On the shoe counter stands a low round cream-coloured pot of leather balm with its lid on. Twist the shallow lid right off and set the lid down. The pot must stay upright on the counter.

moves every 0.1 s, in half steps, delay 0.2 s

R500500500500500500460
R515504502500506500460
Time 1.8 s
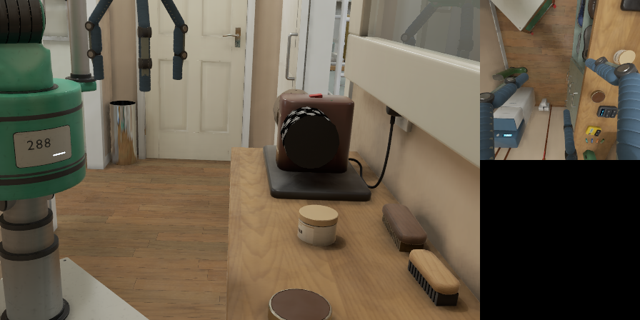C518 R461532443500600500570500571128e392393528

R537512504500514500460
R563524509500524500500
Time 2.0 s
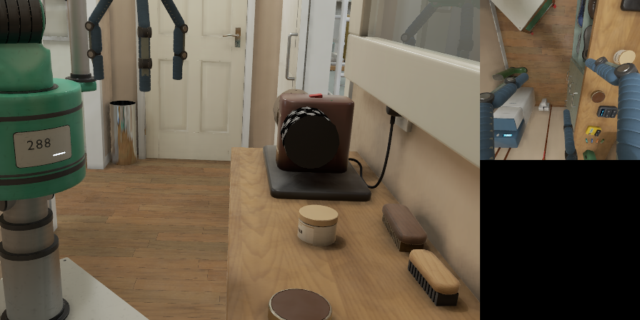C518 R462533443500600500571500570128e393394528

R581532510500532500500
R591540512498536499460
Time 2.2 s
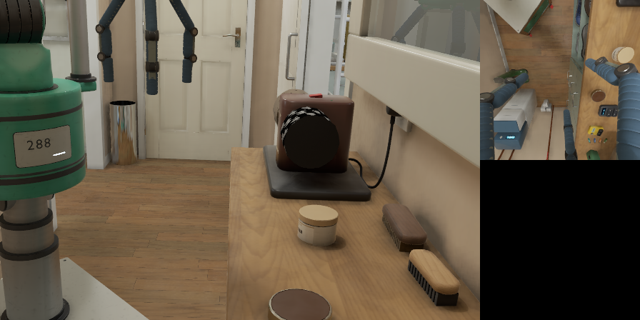C518 R468535444499600500577500564121e397396526

R599544512499540497460
R600548513499540497460
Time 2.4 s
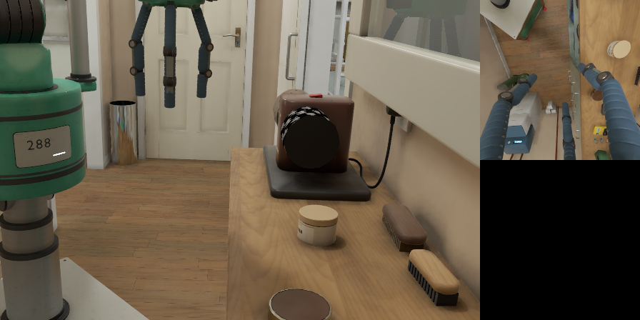C518 R478539445499600500584501553088e403399524

R600550513499542497460
R598554513499542497460
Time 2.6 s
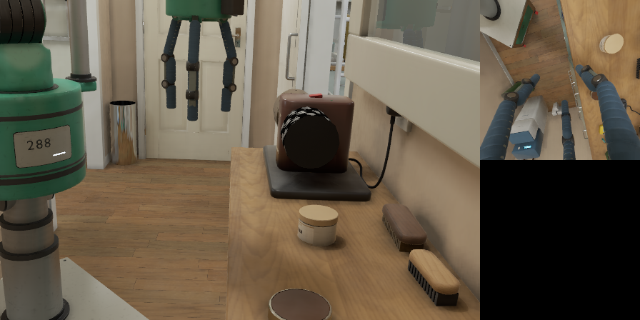C518 R486542446499600500590501544088e406401523

R596556512499540497461
R596560512499540497500
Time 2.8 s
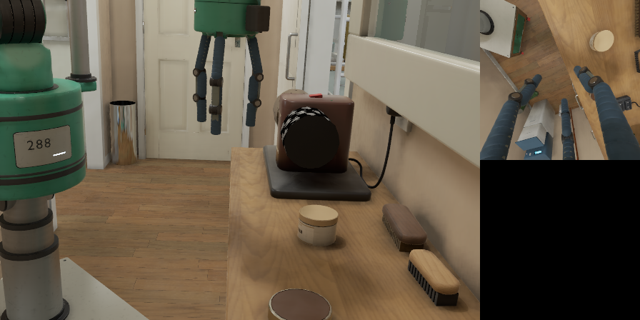C518 R496548447499600500596501530070e414406520

R595562514499542497500
R591562512499542497500
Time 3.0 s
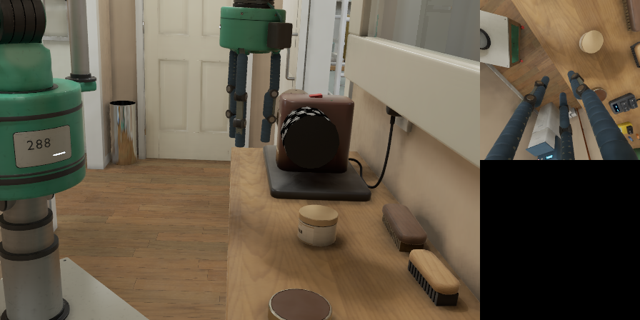C518 R506554448499600500599501515048e421411518

R591564509499540497500
R583562511499538497500
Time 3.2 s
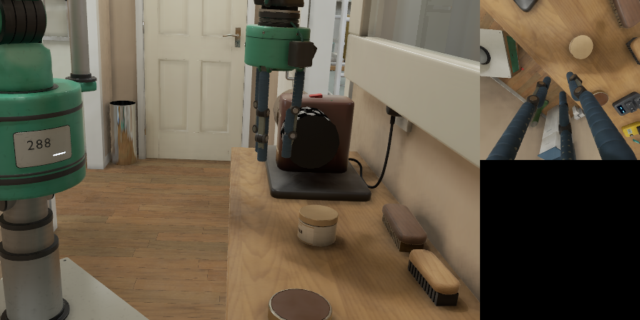C518 R518562450499600500600501496041e432420515

R572554509499534497500
R555542506499526497500
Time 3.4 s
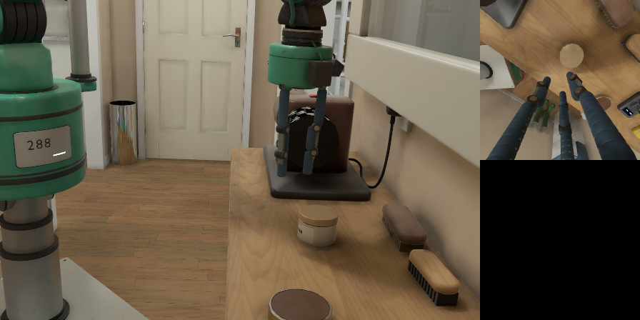C518 R527569451499600500598501482041e439427514

R540532504499518497500
R524518503499512497500
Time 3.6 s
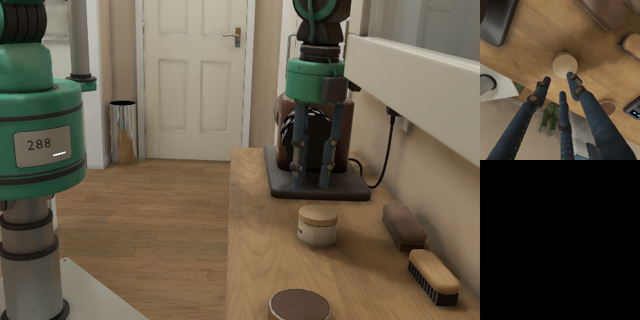C518 R533574452499600500596501472041e444432513

R511508502
hold
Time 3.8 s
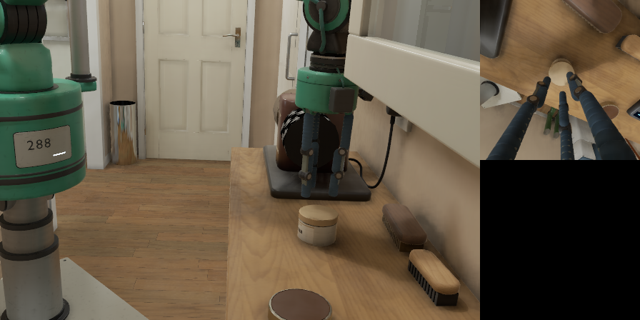C518 R536576452499600500595501469041e446434513

hold
hold
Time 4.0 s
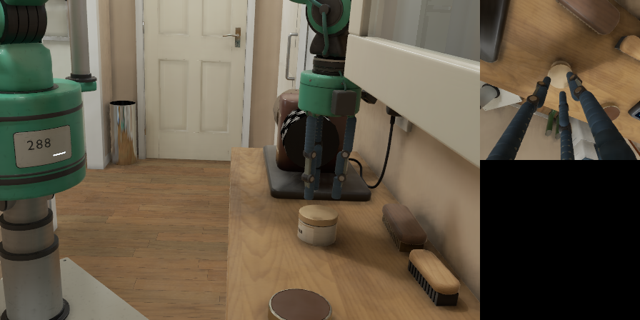C518 R537576452500600500595500467041e446435512

hold
R500516500
R501534498
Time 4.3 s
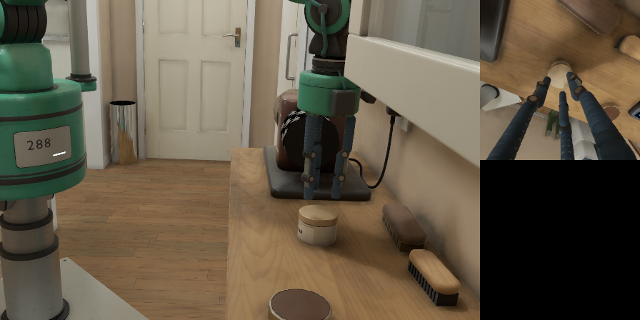C518 R536576452500600500595500467041e446435512

R501542498
R501534498
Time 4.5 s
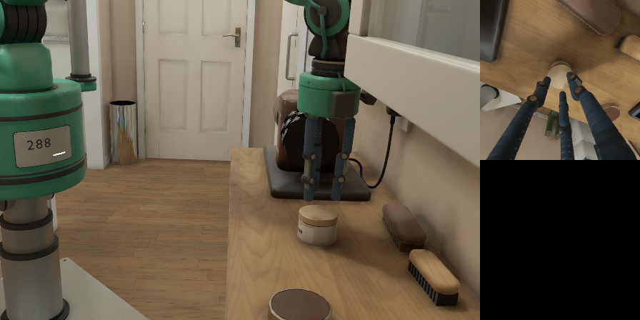C518 R536578452500600500595500467041e447435512

R497528501
R496530502500500500500
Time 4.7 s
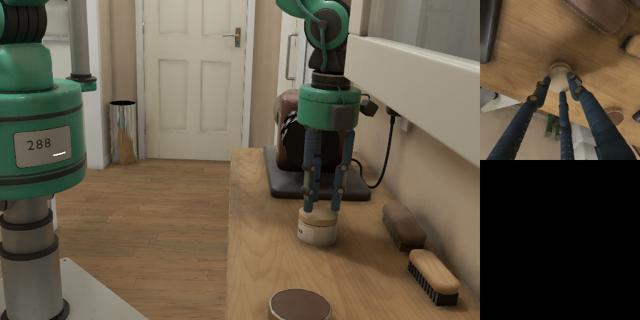C518 R537584452500600500595500467041e448439511

R494536506501500503500
R491546506
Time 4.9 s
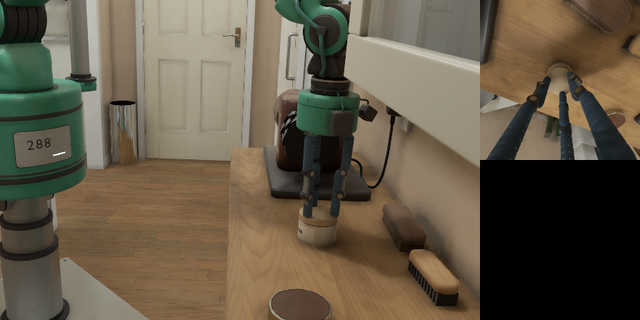C518 R537584452500600500595500467041e449439511

R491548506
hold
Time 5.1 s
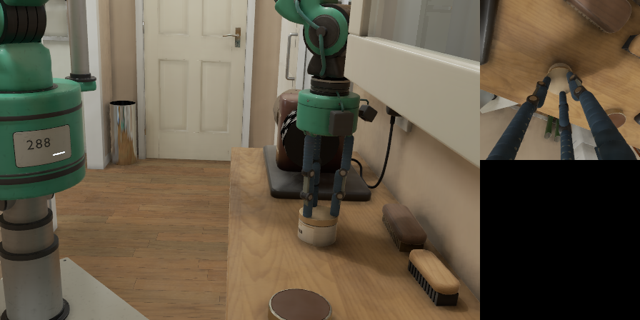C518 R537584452500600500595500467042e449439511

hold
R489556507502500504500
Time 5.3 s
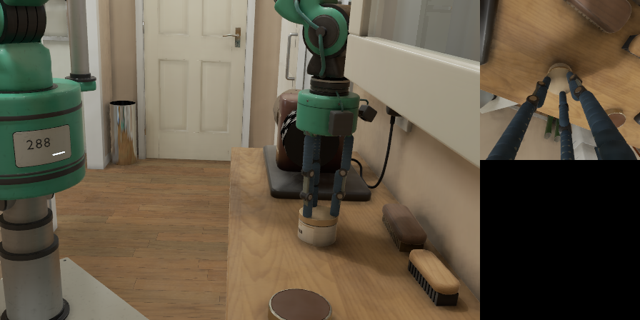C518 R537584452500600500595500467042e449439511

R488564509
R488566509502496504500
R488566509504492505500
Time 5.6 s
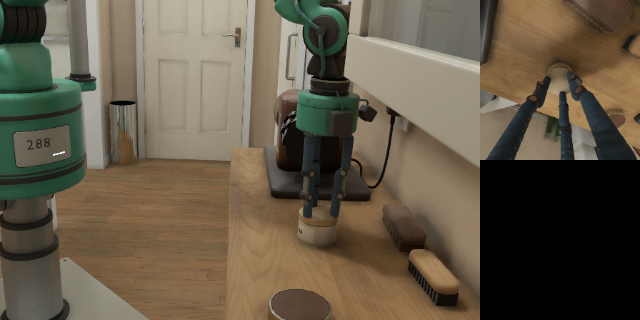C518 R537584452500600500595500467042e449440511

R488566509504488505497
R488566509502484504496
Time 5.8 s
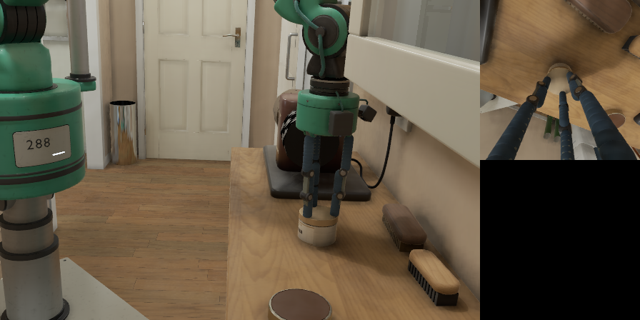C518 R537584452500600500595500469042e449440511

R488566509502482504509
R488566509504482505500
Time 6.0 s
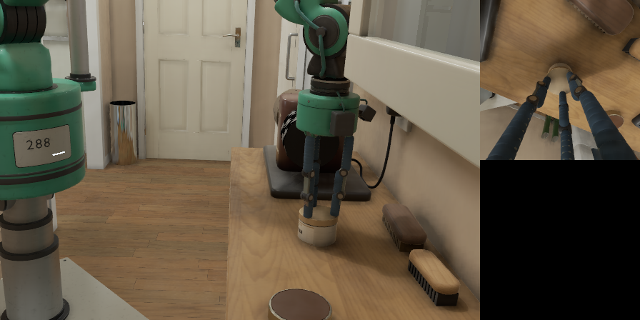C518 R537584452500600500596500473042e449440511

R488566509502480504500
R488566509502478504500
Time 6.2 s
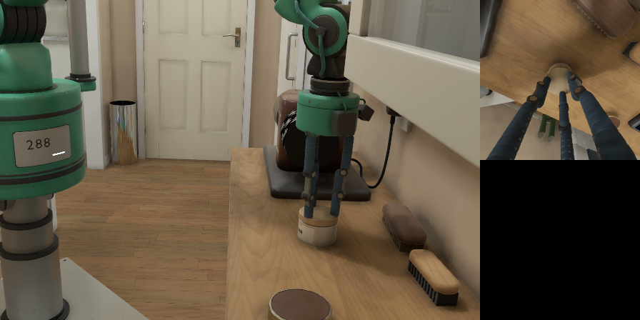C518 R537584452500600500597500477041e449440511

R488566509502474504500
R504504498500500500500
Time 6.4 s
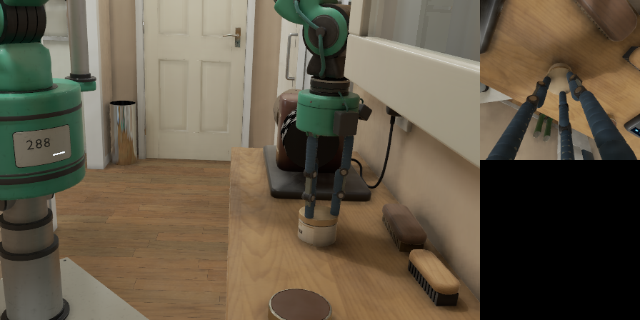C518 R537584452500600500599500484042e449440511

hold
hold
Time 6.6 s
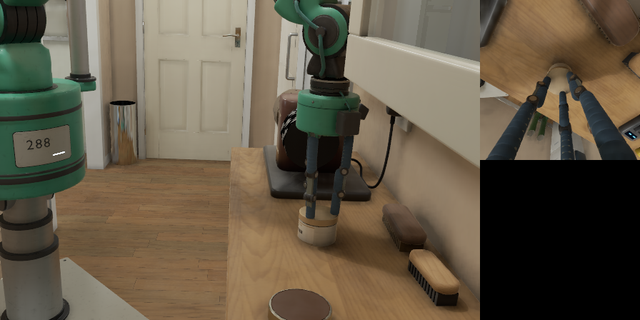C518 R537584452500600500599500489042e449440511

hold
hold
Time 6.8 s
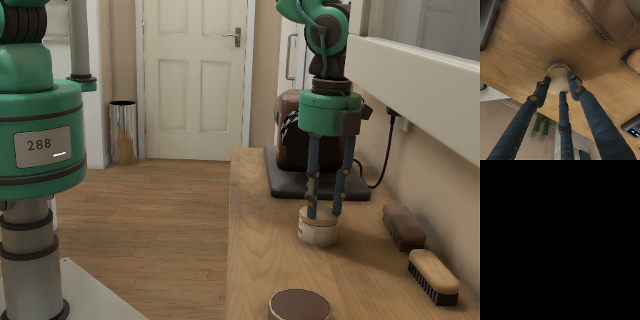C518 R537584452500600500599500483041e449439511

hold
R500498500
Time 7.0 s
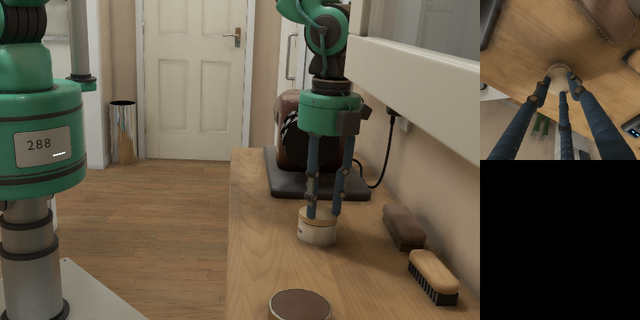C518 R537584452500600500599500484041e449439511

R500492500
R500490500
hold
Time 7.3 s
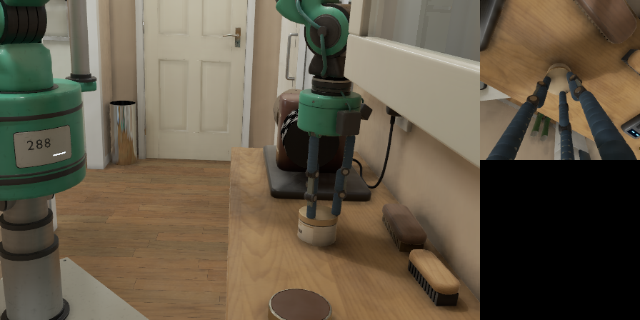C518 R537584452500600500599500484041e449439511

hold
hold
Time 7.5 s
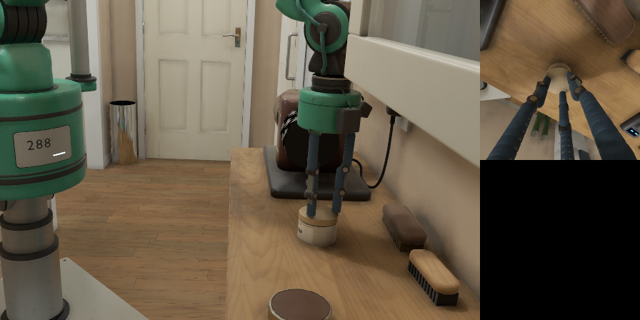C518 R537583452500600500599500484041e448439511

R497502501
R496508502502500501500
R495518504
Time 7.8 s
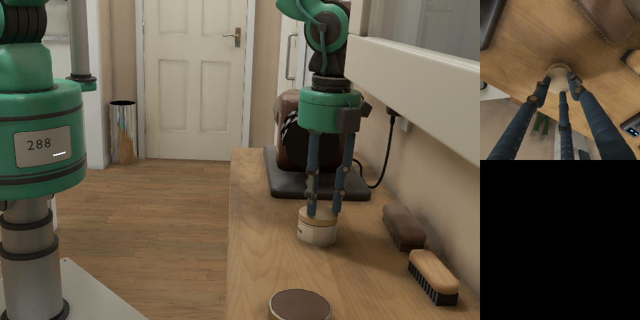C518 R537583452500600500599500484041e448439511

R495528504501500503500
R491542506501500503500
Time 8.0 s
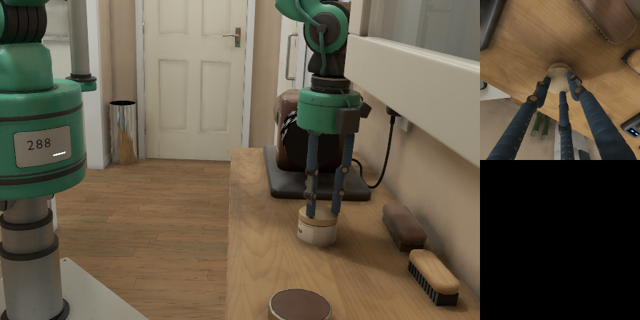C518 R537584452500600500599500484041e449439511

R489558507502498504500
R488562509504492505500
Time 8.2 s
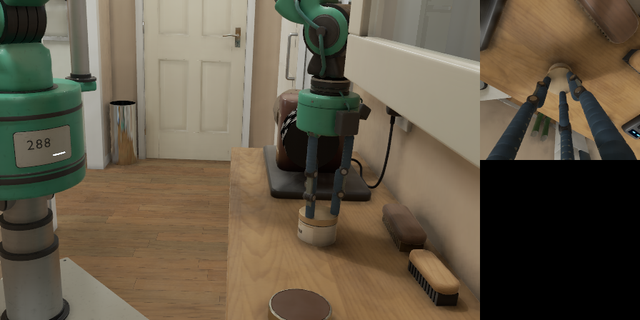C518 R537584452500600500599500484041e449439511

R488564509504484505500
R488562509502476504500
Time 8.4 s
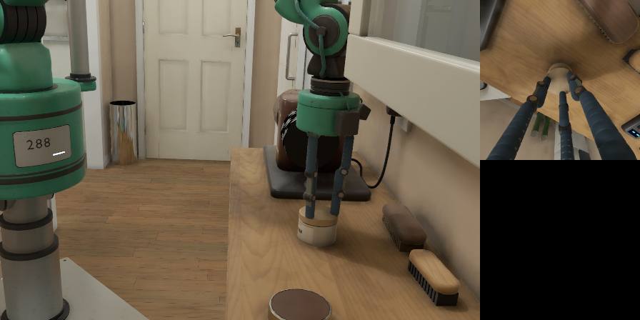C518 R537584452500600500599500485041e449440511

R488560509502470504500
R489558507502458504500
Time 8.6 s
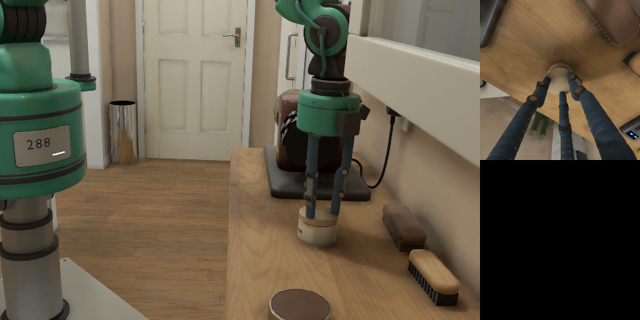C518 R537584452500600500600500491041e449440511

R489554507502446504500
R491548506502432504500
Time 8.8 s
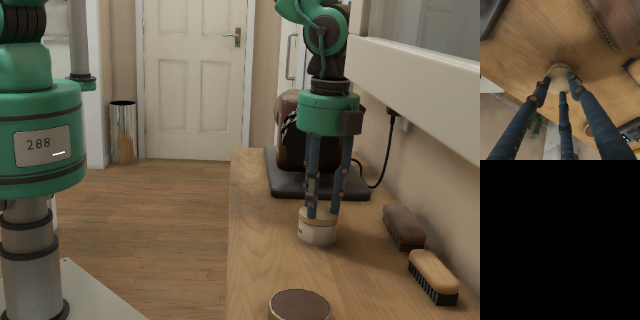C518 R537584452500600500600500498041e449440511

R491540506502418504500
R494530506503412502500
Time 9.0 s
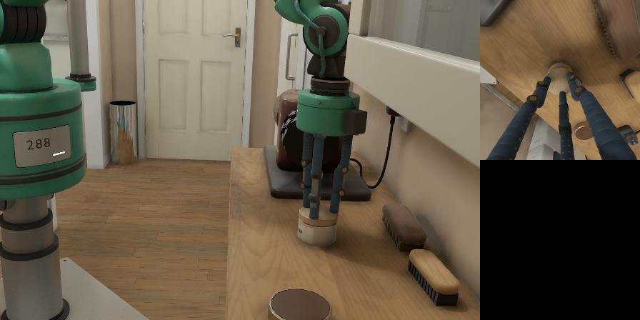C518 R537584452500600500598500522041e449440511

R495518504502416501500
R496506502502434501500
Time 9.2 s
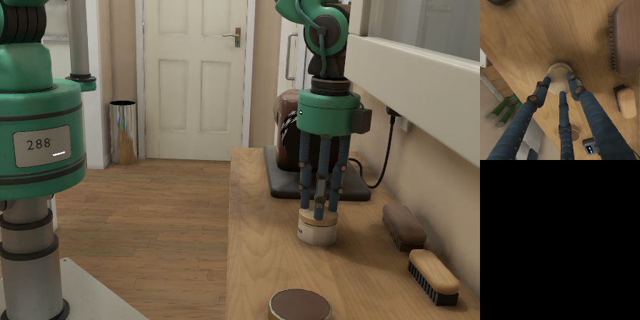C518 R537584452500600500590500543041e449440511

R498494503499458502500
R500492500500478500500
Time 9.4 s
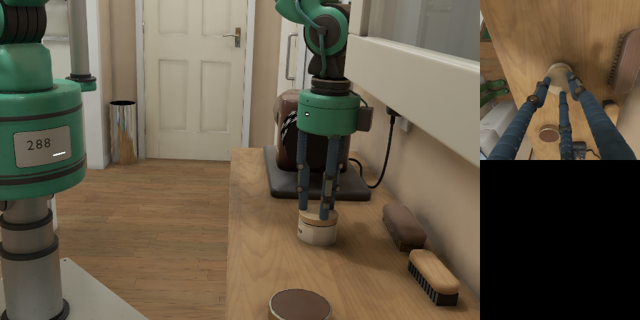C518 R537584452500600500569500572041e448439511

R500494500500492500500
hold
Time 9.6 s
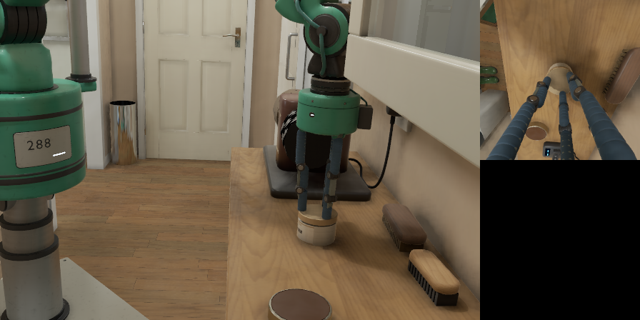C518 R537584452500600500560500580041e448439511

hold
R502498501500500500540
